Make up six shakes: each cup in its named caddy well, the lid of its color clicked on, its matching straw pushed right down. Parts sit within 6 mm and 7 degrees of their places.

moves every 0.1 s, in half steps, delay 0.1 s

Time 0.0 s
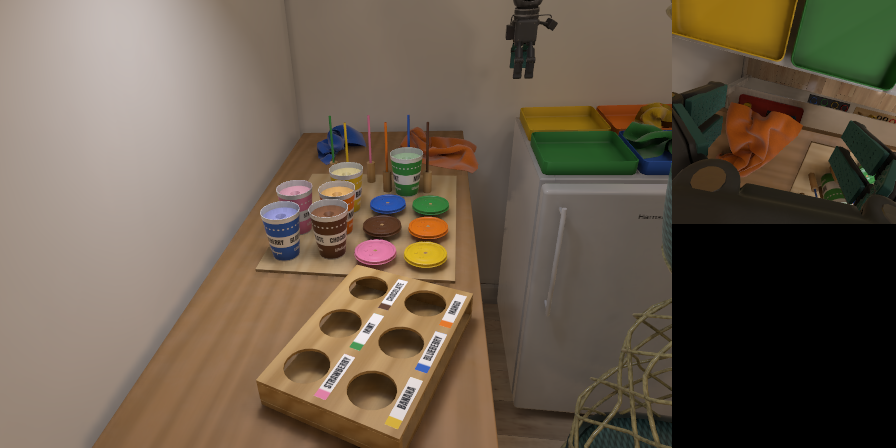C529 R625593610500600500477500403112e623453523

hold
R497498498
R491498493
R481498485500498500500
R472496478500496500500
R459494468500494500500
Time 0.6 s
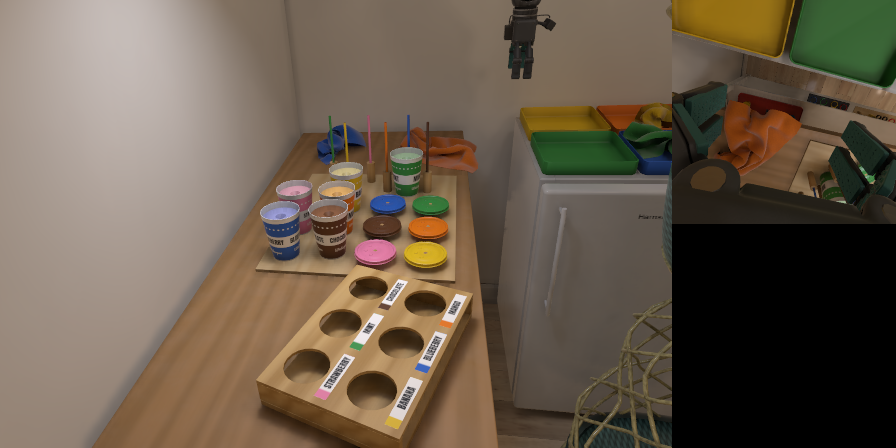C529 R622593608500600500478500402112e622452520

R447494461500492500500
R437494454500492500500e473500454
R428492449500490500500e470502447
R420492446500490500500e475502445
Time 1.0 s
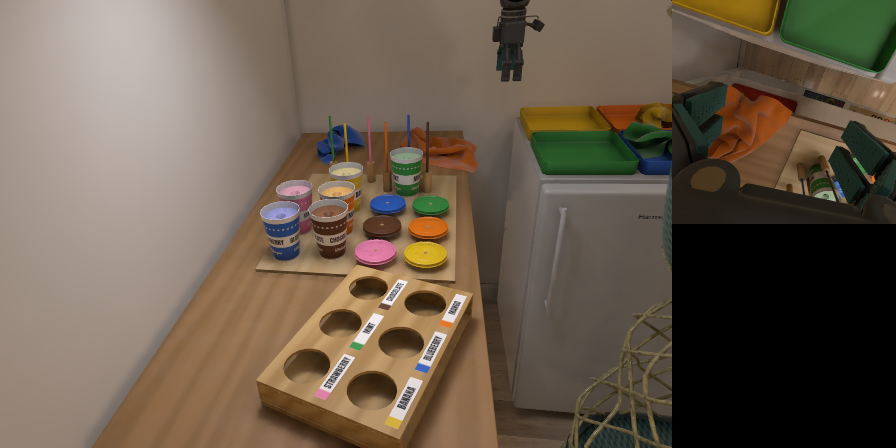C529 R609591600500600500484500401112e616452509

R420492443499490502500e476502446
R420492443499488502500
R419490442499488502500
R419490442499490502500
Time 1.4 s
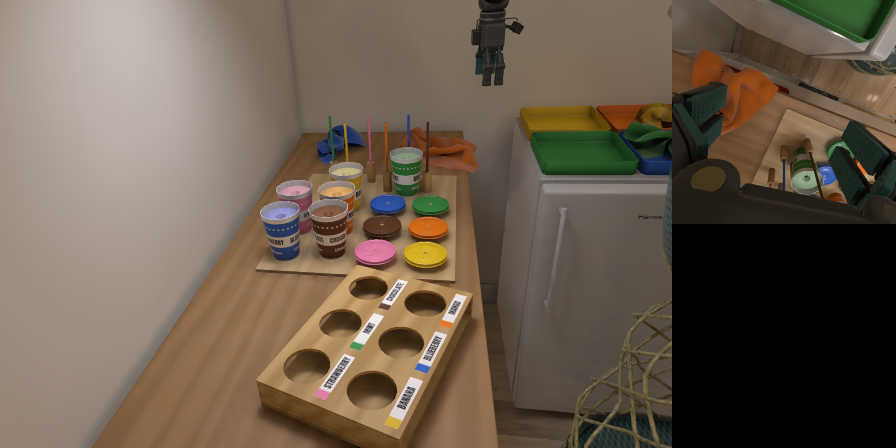C529 R592590587501600500492500400112e611453497

R420492440500490500500e479508446
R419494442500490500500e476512446
R417492443499488502500e480512451
R419490445499488502500e483510454
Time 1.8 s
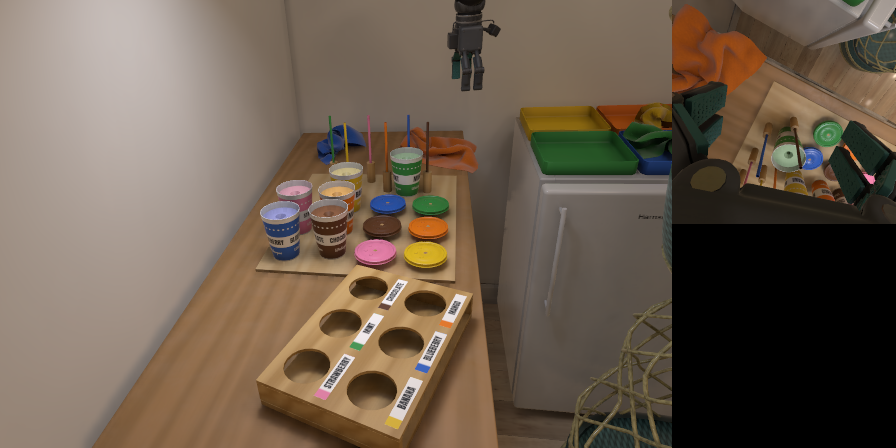C529 R576589576501600500499500400112e607455488

R420492443499490502500e483510457
R419492442499490502500e483512459
R420492443499490502500e485512461
R422492444499490502500e499502482
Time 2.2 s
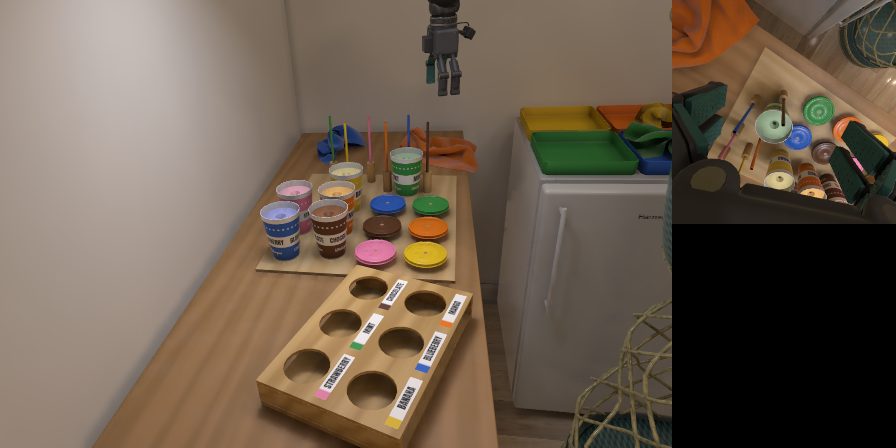C529 R556587562501600500508500400112e601459475

R420492446499490502500e504498495
R427492451499490502500e506496505
R434496454499490502500e506494512
R444496461499492502500e501498506
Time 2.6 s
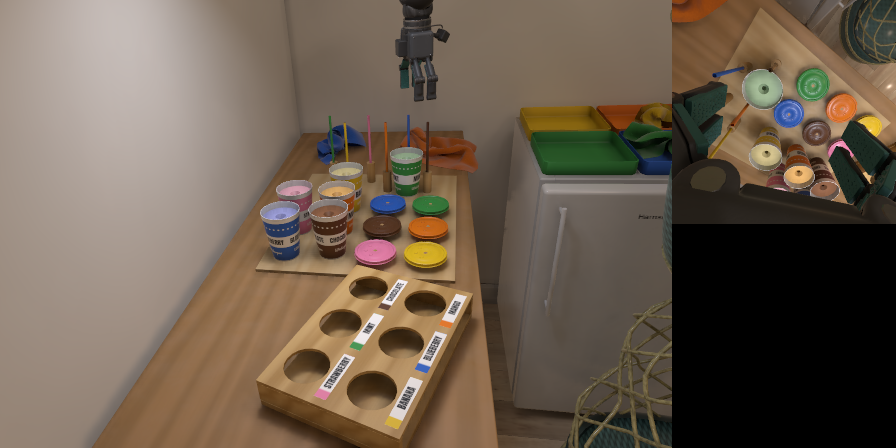C529 R539585551501600500516500401112e601459474

R456494468499494502500
R467494477
R479496484500498500500e502498507
R491498493e506494512
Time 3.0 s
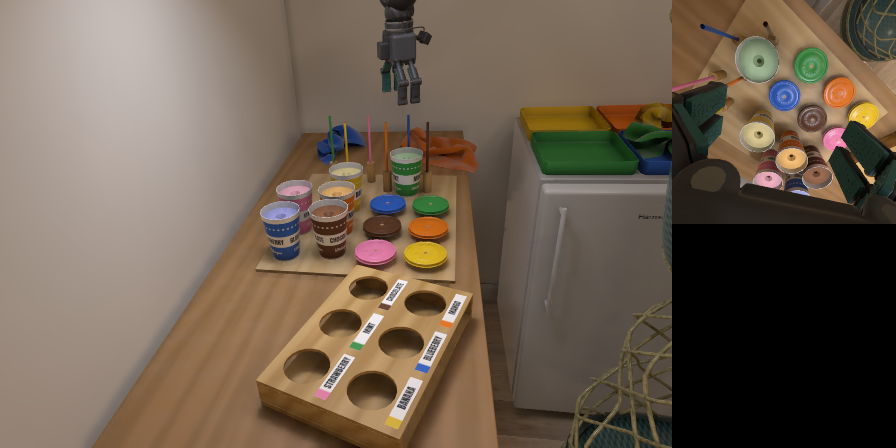C529 R530584544500600500520500402112e600459474

hold
R500500500
hold
hold
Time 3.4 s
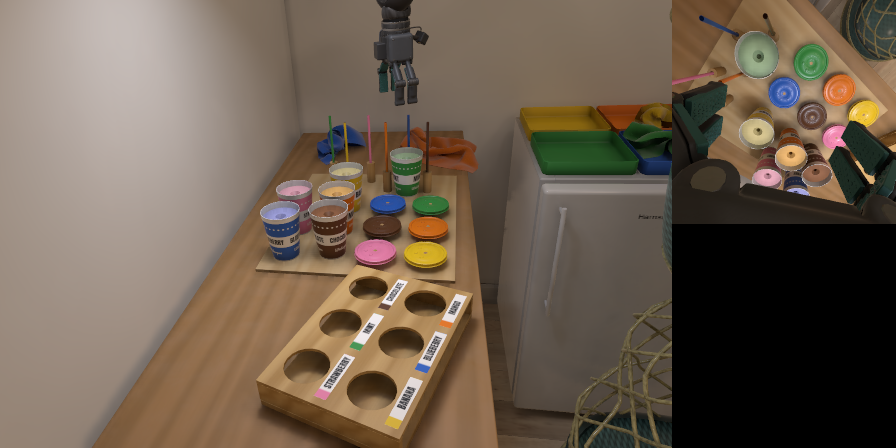C529 R529584544500600500520500402112e601459475

R497500498
R492502494500498500500
R481504485500496500500
R467508477502494501500e493506502
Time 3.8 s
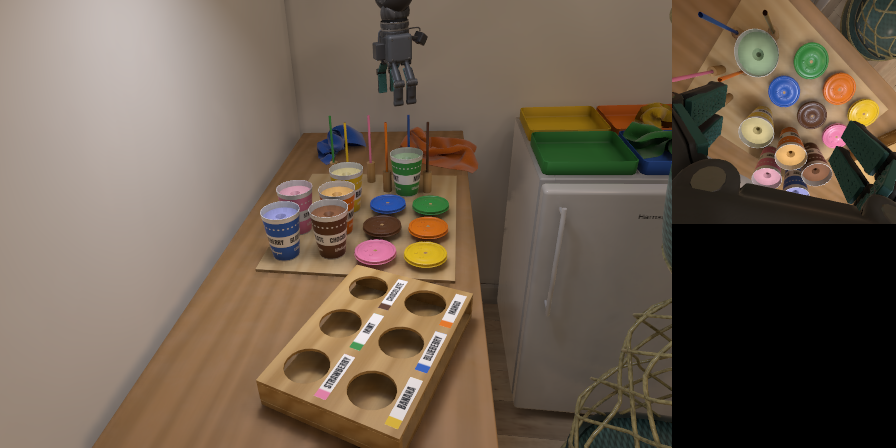C529 R528585543500600500521500402112e600460474

R456512468502492501500e493504515
R447512461500492500500e486510512
R436516453499490502500e476518504
R423520443499488502500e472522516
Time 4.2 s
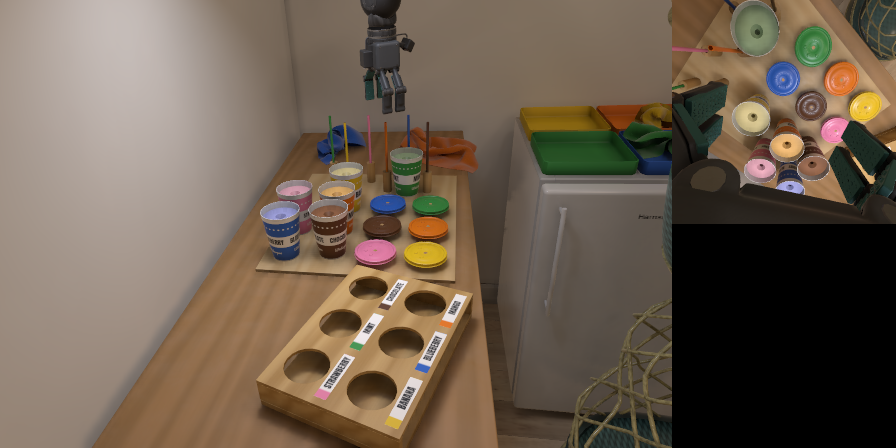C529 R518587536500600500527500404112e596462476

R415518439500486500500e467526513
R416518442500486500500e462532503
R417520441499488502500e463530515
R417520441499488502500e462534513
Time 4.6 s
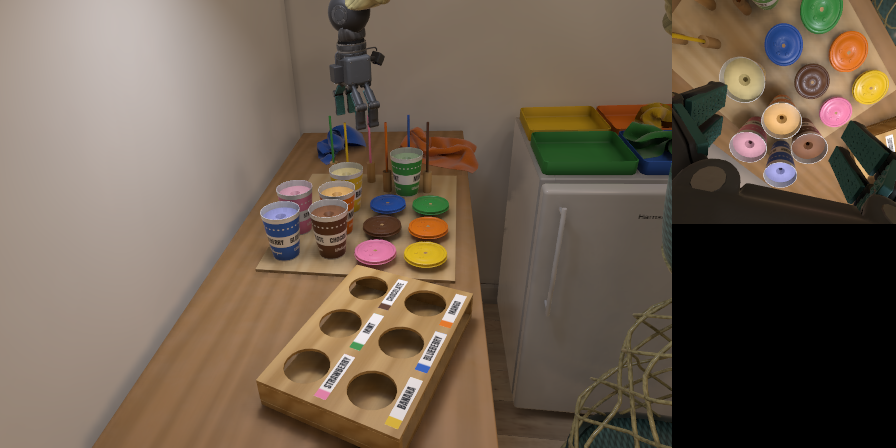C529 R502591525501600501535500406112e590467477

R417520443499486502500
R416522442499486502500
R415520439500488503500e456548504
R417520441500488503500e457548513
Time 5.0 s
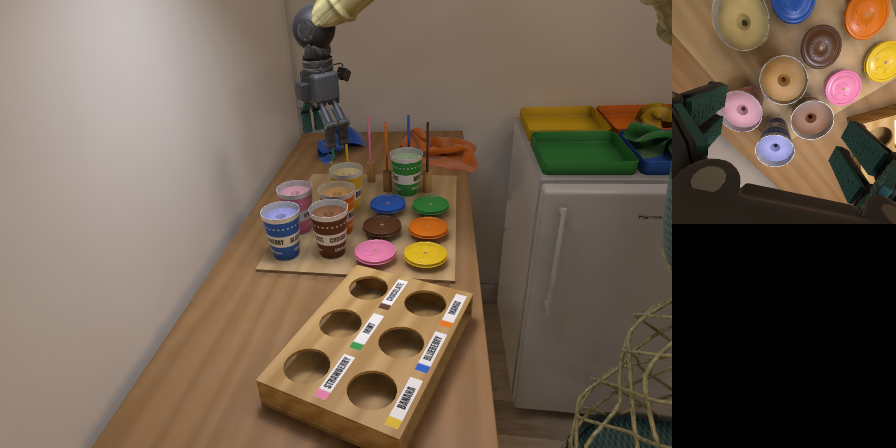C529 R481596510501600500545500411112e578479478

R420522443499486502500
R422528444499486502500
R431540452499490502500
R447552461499492502500
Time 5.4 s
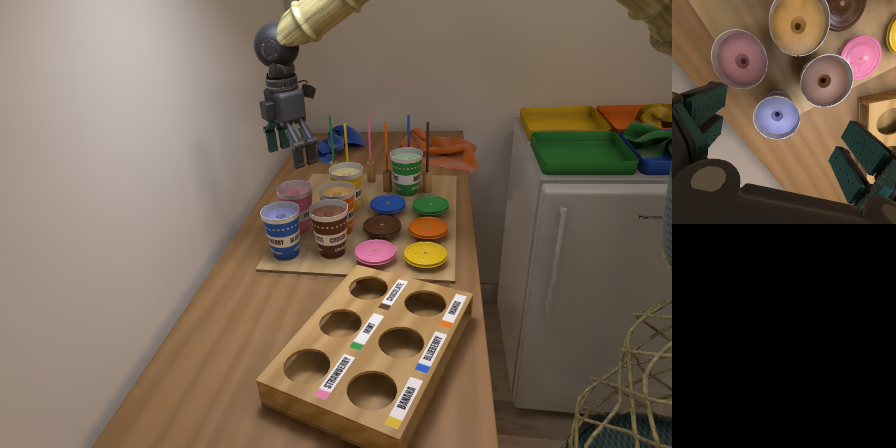C529 R464602498501600500554500416112e568493478

R466556476500494503500
R481552488e479534517
R492538494e489520524
R498524499
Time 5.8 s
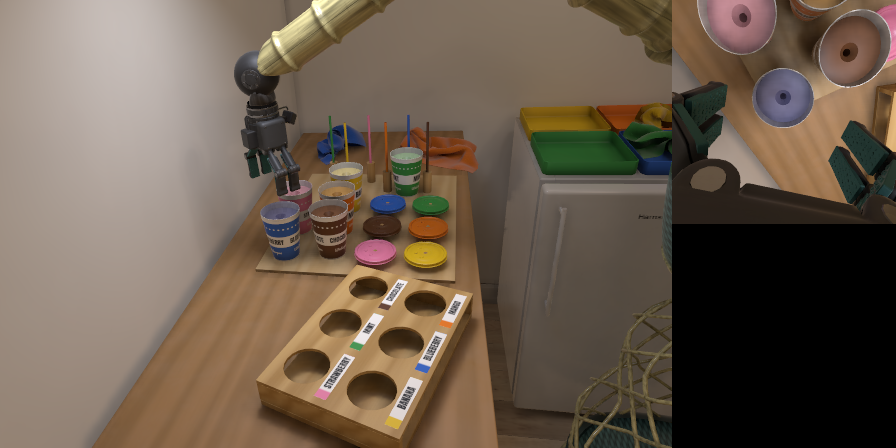C529 R457613493500600500557500418112e563501480

R501514498
R501504498
hold
hold
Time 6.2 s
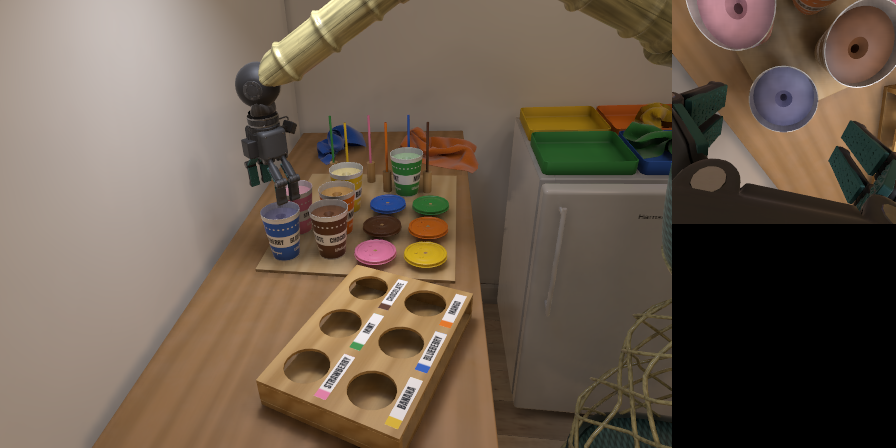C529 R457616493500600500557500418112e563502481

hold
R500504500
R502508501
R504514505
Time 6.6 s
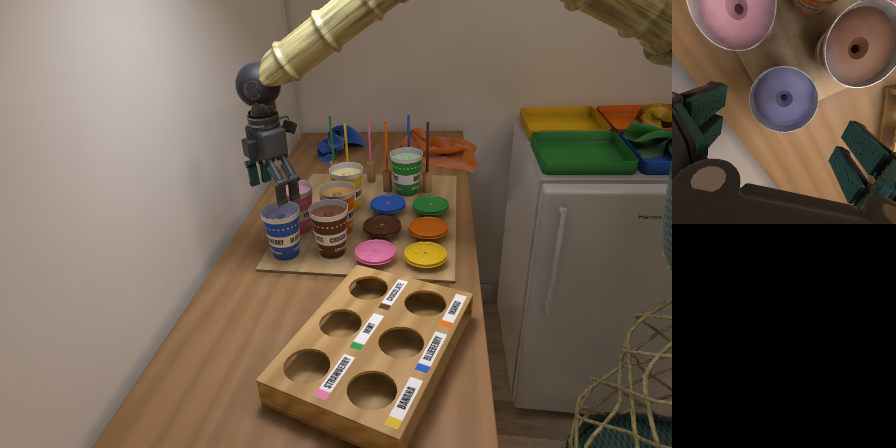C529 R457616493500600500557500418112e562502481

R504522505500500500496
R504532505
R504540505500500500495
R503544502
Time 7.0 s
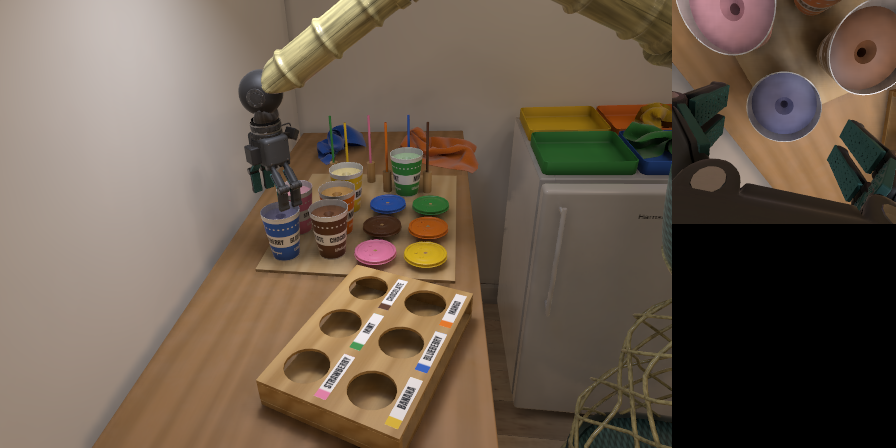C529 R457622494500600500557500418107e561505482

R502542501
R500534500
R500528500
R500518500
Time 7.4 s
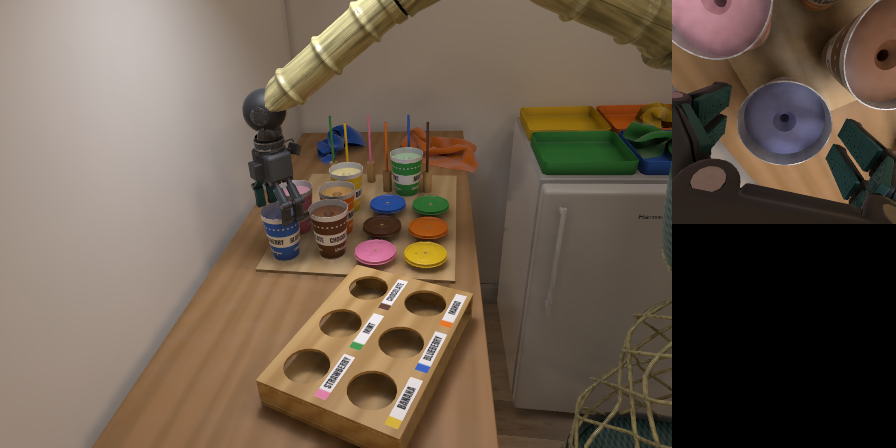C529 R457630495500600500557500418107e559509483

R500510500
R501504498
hold
hold
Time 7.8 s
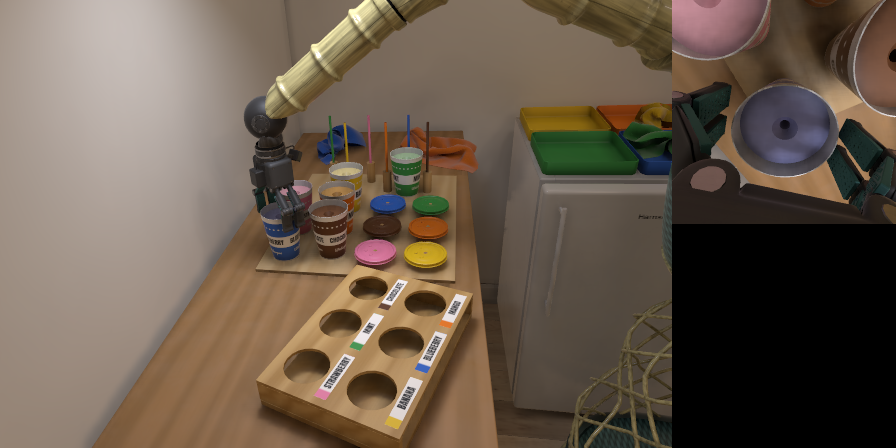C529 R458633494500600500557500418107e559510483

hold
R500500500500500500474
hold
hold
hold
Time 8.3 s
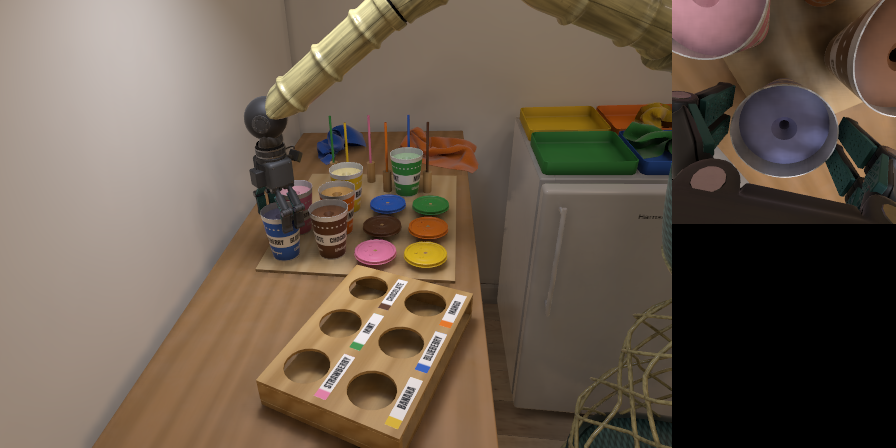C529 R458633494500600500557500418084e558510483

hold
hold
R500498500500500500496
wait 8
R500492500
R500484500
R503474500
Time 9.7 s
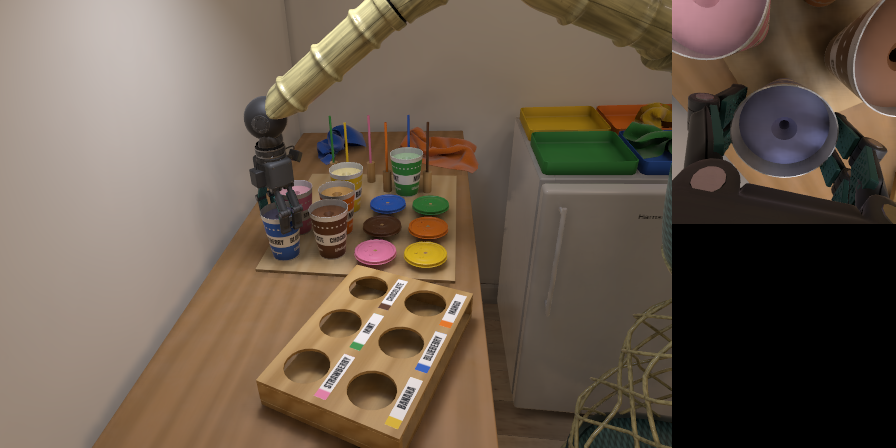C529 R457632495500600500557500418084e559509483

R503464500
R500450500
R500440500
R501430498
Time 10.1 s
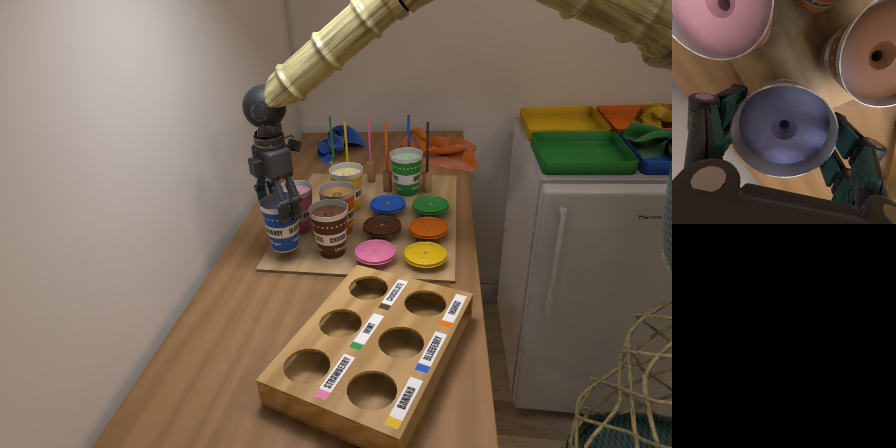C529 R458624495500600500557500418084e561504482

R504422495
R506416489e522458484
R513416480
R523430460501504498500
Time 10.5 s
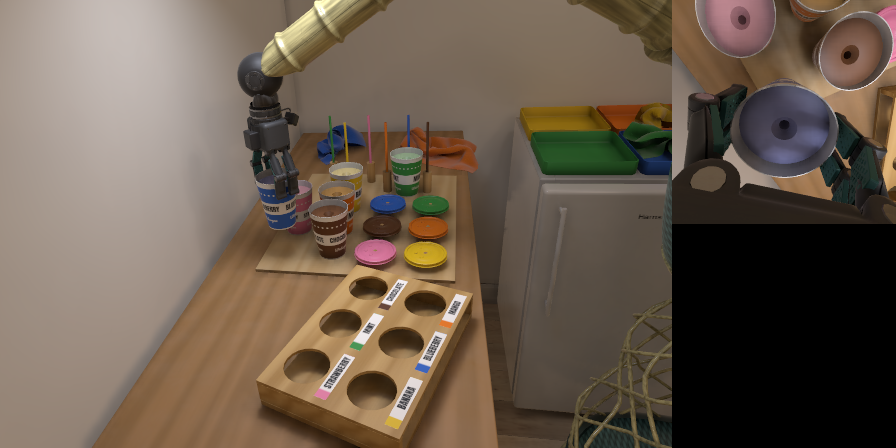C529 R458607493499600500557500418084e567494480

R537448443501508498500e535450481
R541464431500508500500e537452485
R545476429498508499500e535456491
R548490426498508499500e530462498
